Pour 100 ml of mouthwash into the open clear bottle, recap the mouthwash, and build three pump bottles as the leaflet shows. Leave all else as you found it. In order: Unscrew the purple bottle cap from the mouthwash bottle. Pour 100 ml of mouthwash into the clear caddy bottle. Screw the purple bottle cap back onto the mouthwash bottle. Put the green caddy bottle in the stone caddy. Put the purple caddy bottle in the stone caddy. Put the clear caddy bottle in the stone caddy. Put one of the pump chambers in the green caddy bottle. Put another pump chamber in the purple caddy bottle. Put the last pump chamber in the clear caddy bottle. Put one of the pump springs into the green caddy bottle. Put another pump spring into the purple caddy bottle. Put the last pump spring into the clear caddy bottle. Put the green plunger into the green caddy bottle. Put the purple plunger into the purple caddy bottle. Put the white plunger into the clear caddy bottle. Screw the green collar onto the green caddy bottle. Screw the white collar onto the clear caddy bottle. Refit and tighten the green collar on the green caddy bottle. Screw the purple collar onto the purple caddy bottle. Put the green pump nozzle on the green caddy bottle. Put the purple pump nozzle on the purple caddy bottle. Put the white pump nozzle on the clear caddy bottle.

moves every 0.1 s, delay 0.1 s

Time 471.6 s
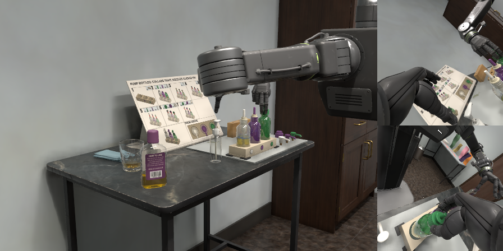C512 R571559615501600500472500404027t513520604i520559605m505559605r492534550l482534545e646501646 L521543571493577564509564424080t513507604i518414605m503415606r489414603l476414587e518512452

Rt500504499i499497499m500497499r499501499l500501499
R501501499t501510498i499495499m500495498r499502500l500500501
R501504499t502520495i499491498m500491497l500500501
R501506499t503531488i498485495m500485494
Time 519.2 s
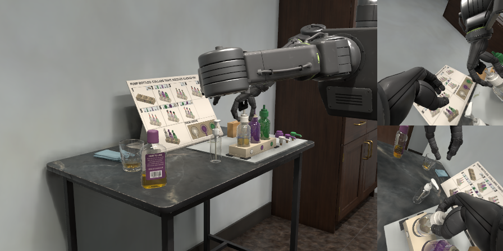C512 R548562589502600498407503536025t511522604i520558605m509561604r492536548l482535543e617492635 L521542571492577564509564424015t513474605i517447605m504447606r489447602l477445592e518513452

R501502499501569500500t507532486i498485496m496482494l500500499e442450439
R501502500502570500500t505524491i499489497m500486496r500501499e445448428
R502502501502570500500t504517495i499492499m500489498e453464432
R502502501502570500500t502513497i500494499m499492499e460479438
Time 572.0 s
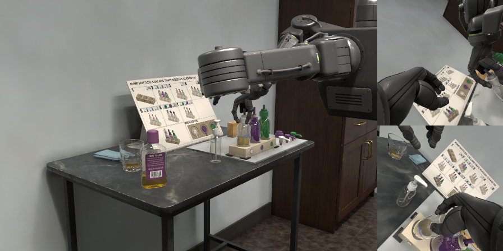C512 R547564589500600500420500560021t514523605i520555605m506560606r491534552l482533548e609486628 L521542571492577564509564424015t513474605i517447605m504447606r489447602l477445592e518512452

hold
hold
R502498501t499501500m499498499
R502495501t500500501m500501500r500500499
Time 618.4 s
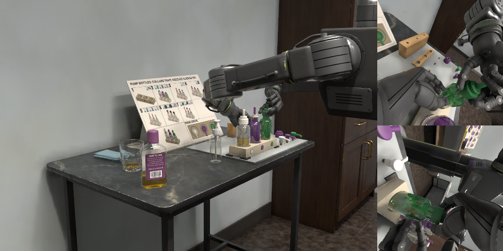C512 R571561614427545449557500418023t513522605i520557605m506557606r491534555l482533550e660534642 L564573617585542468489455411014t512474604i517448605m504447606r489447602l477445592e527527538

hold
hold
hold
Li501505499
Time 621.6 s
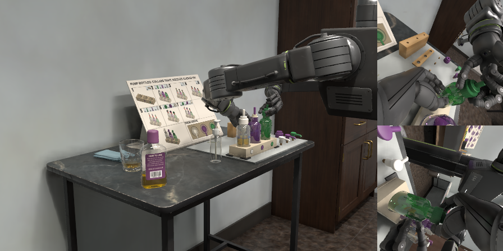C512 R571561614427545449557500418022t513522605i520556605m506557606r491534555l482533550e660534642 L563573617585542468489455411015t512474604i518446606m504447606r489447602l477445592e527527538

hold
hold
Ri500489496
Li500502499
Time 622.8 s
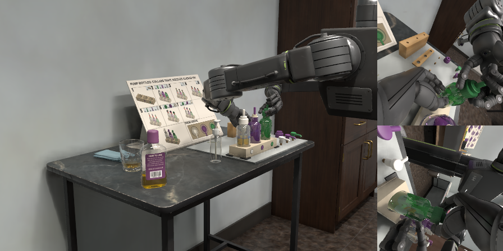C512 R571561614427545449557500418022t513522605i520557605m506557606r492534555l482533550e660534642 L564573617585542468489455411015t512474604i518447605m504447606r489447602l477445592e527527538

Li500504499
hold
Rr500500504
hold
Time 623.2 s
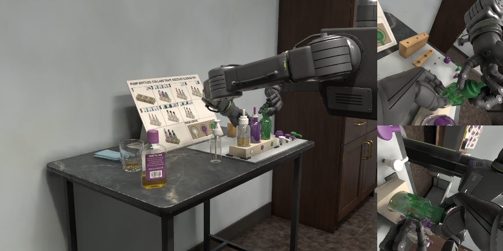C512 R571561614427545449557500418022t513522605i520557605m506557606r491534555l482533550e660534642 L564573617585542468489455411015t512474604i518447605m504447606r489447602l477445592e527527538

hold
Li500504499
hold
hold
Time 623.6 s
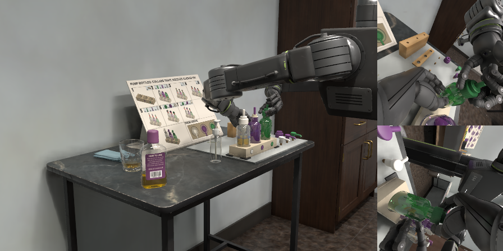C512 R571561614427545449557500418022t513522605i520556605m506557606r491533555l482533550e660534642 L564573617585542468489455411015t512474604i518447605m504447606r489447602l477445592e527527538

hold
hold
Li500505499
Rr501501503
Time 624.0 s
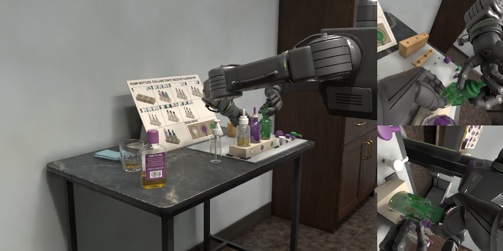C512 R571561614427546449557500418022t513522605i520556605m506557606r491533555l482533550e660534642 L564573617585542468489455411015t512474604i518447605m504447606r489447602l477445592e527527538

hold
hold
hold
Ri499489496
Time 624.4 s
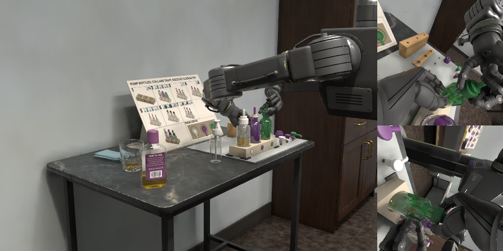C512 R571561614427546449557500418022t513522605i520557605m506557606r492534555l482533550e660534642 L564573617585542468489455411015t512474604i518447606m504447606r489447602l477445592e527527538

hold
hold
Li500505498
Rr499500504
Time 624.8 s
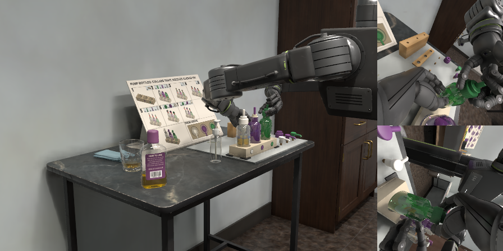C512 R571561614427545449557500418022t513522605i520557605m506557606r492534555l482533550e660534642 L564573617585542468489455411014t512474604i518447605m504447606r489447602l477445592e527527538

hold
hold
hold
Ri498489497
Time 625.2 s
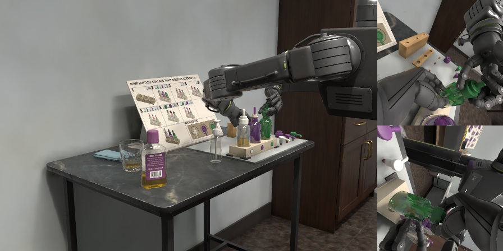C512 R571561614427545449557500418022t513522605i520556605m506557606r491533555l482533550e660534642 L564573617585542468489455411015t512474604i518447605m504447606r489447602l477445592e527527538

Rt500498500i499491498m500501500
Rt500493500i499497499m500507500 L495496501
Rt500487500i499505499m500512500 L486492505501502500500i500506499
Rt500484500i499513500m500516500 L482485507505504499500
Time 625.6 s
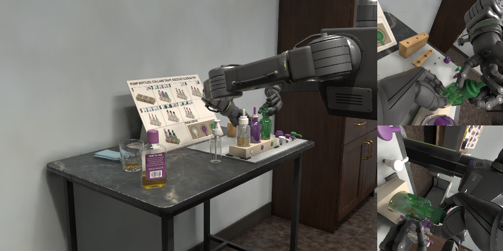C512 R571561615427546449557500418032t512516605i519558605m506564606r491533556l482533550e660534642 L562572617584542467488455412012t512474604i518451604m504447606r489447602l477445592e528526538

Rt500486500i500517500m500513500 L484479508510508498500i500498501
R502504500499502502500i501515500r500500502 L490475507514511497500i500496501
R505500501498504504500r500500499 L494471505517513497500i500495501
R508499501497505506500 L499470503518514496500
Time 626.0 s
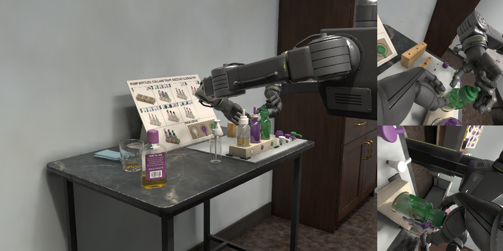C512 R571562615426544450556500417061t512502605i519576605m506576606r491534558l482533550e661534641 L558565620582545464478467408014t512474604i518449605m504447606r489447602l477445592e530525542

R508500502496506507500r500500498 L502470502519515496500
R507508502496505506500 L505471501519515496500e511485513
R505518501496504505500r500500498 L508472499518514497500e506476514
R504527500497503505500 L508474498516512497500e504472509
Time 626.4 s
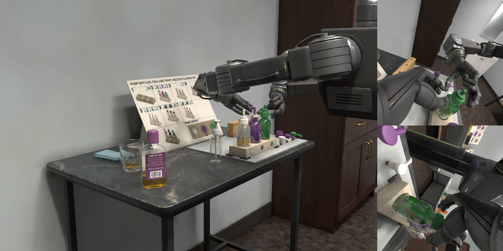C512 R573564616420537453551500414062t512502605i520577605m506576606r491534557l482533550e666536640 L559556621577550461462487408015t512474604i518447605m504447606r489447602l477445592e533521546

R502530499498503505500e502524488 L508478497514510497500e503478507
R501529499e500532484 L505485497510507498500e502488504
R500527499499502502500e497535482 L504491497
R499523498499501501500e495531483
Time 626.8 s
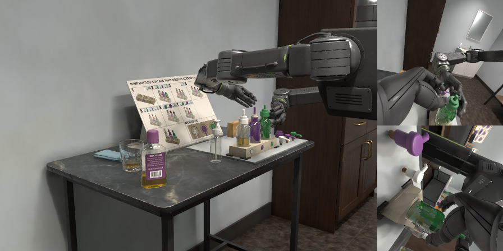C512 R573573617417532454549500413062t512502605i520577605m506576606r491534556l482533550e666544636 L561551621575553461454500411015t512474604i518447605m504447606r489447602l477445592e533515547

R497518497499501501500e494524486
R497512497
hold
hold
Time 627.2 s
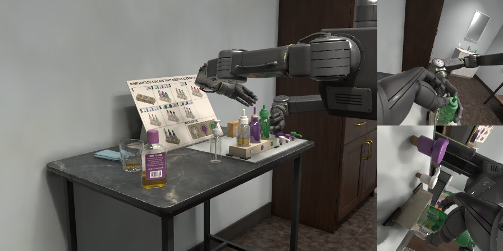C512 R572578616417531454548500412062t512502605i520577605m506576606r491534556l482533550e665550632 L561550621575553460453500412015t512474604i518447605m504447606r489447602l477445592e533515547

hold
hold
hold
hold
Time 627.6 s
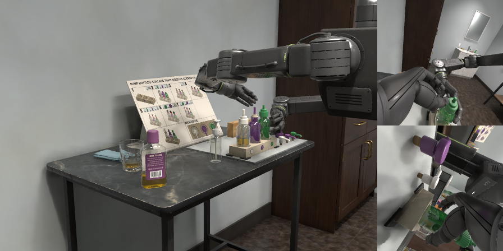C512 R572578616417531454548500412062t512502605i520577605m506576606r491534556l482533550e665550632 L561550621575553460453500412015t512474604i518447605m504447606r489447602l477445592e533515547

R500499498
R499499497
hold
R500499497
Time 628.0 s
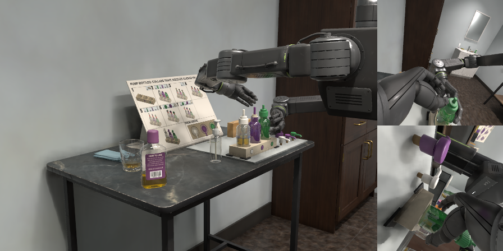C512 R572578616417531454548500412062t512502605i520577605m506576606r491534556l482533550e665551632 L561550621575553460453500412015t512474604i518447605m504447606r489447602l477445592e533515547

hold
hold
hold
hold
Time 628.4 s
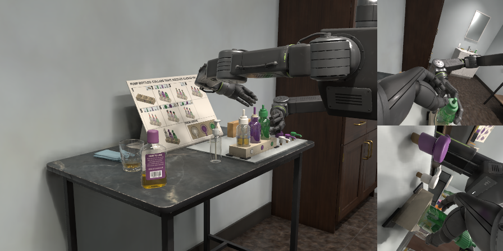C512 R572578616417531454548500412062t512502605i520577605m506576606r491534556l482533550e665551632 L561550621575553460453500412015t512474604i518447605m504447606r489447602l477445592e533515547

hold
Lt500501500i500499500m500501499
Lt500507501i500491502m500505497r501503499l500501500
Lt500520502i498478502m501515481r502514488l502509496
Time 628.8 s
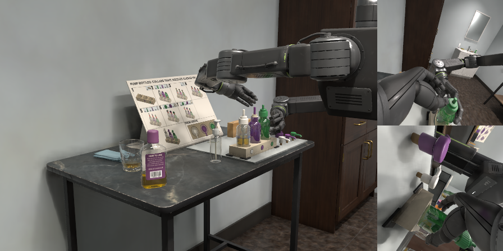C512 R572578616417531454548500412062t512502605i520577605m506576606r491534556l482533550e665551632 L561550621575553460453500412016t512476605i518445606m504449604r489448602l477445592e533515547

Lt500530500i496469499m501515468r502520472l506521483
Lt500529498i495473497m502510467r502516463l506520470
Lm501501477r500504470l503512465
Lm500500488r500498484l501503477
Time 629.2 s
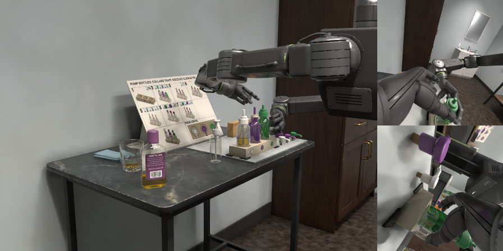C512 R572578616417531454548500412062t512502605i520577605m506576606r491534556l482533550e665551632 L561550621575553460453500412057t512507604i513412604m505464568r492468564l483468563e533515547

Lt500503499r500499495l500500490
Lr500501497
Lr500501497l500500498
Lr500500498
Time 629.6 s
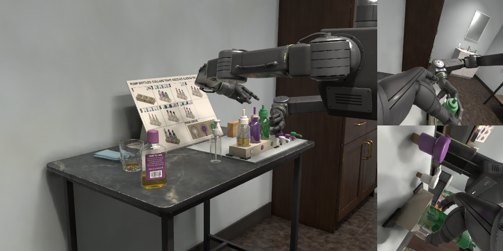C512 R572578616417531454548500412062t512502605i520577605m506576606r491534556l482533550e665551632 L561550621575553460453500412060t512510603i512412604m505464563r491467557l482468552e533515547

hold
Lr500499499l500499499
hold
hold
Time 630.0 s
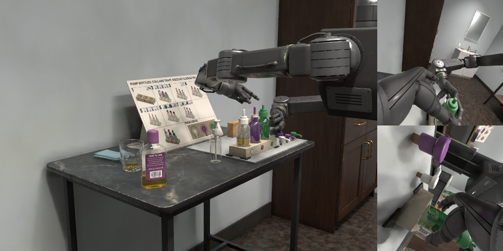C512 R572578616417531454548500412062t512502605i520577605m506576606r491534556l482533550e665551632 L561550621575553460453500412060t512510603i512412604m505464563r492466556l482467550e533515547

hold
hold
hold
hold
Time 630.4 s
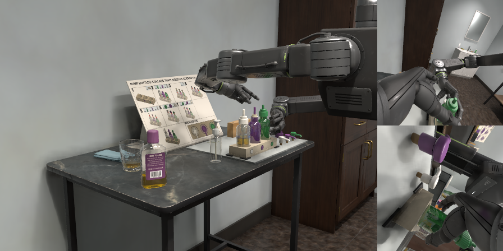C512 R572578616417531454548500412062t512502605i520577605m506576606r491534556l482533550e665551632 L561550621575553460453500412060t512510603i512412604m505464563r491466556l482467550e533515547

hold
hold
hold
hold
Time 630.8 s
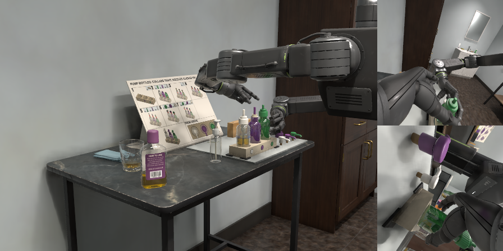C512 R572578616417531454548500412062t512502605i520577605m506576606r491534556l482533550e665551632 L561550621575553460453500412060t512510603i512412604m505464563r491466556l482467550e533515547

hold
hold
hold
hold
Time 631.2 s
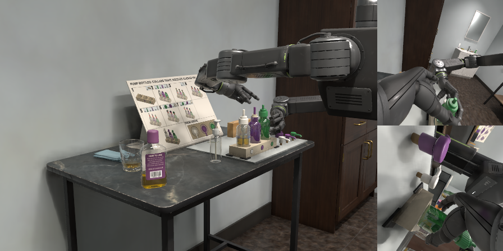C512 R572578616417531454548500412062t512502605i520577605m506576606r491534556l482533550e665551632 L561550621575553460453500412060t512510603i512412604m505464563r491466556l482467550e533515547

hold
hold
hold
hold
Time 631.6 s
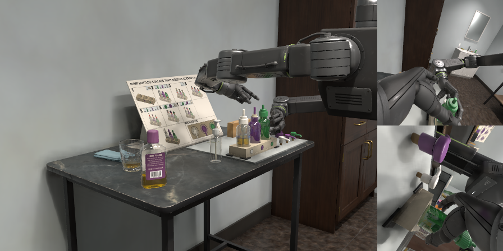C512 R572578616417531454548500412062t512502605i520577605m506576606r491534556l482533550e665551632 L561550621575553460453500412060t512510603i512412604m505464563r491466556l482467550e533515547

hold
hold
hold
hold
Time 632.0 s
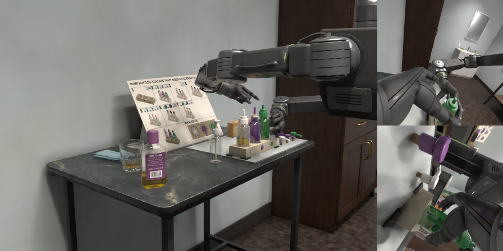C512 R572578616417531454548500412062t512502605i520577605m506576606r491534556l482533550e665551632 L561550621575553460453500412060t512510603i512412604m505464563r491466556l482467550e533515547

hold
hold
hold
hold
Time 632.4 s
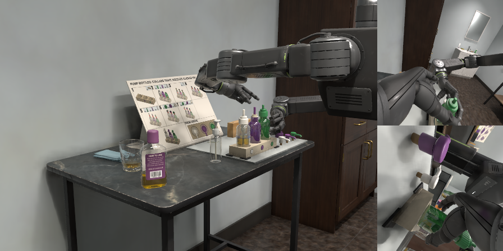C512 R572578616417531454548500412062t512502605i520577605m506576606r491534556l482533550e665551632 L561550621575553460453500412060t512510603i512412604m505464563r491466556l482467550e533515547

hold
hold
hold
hold
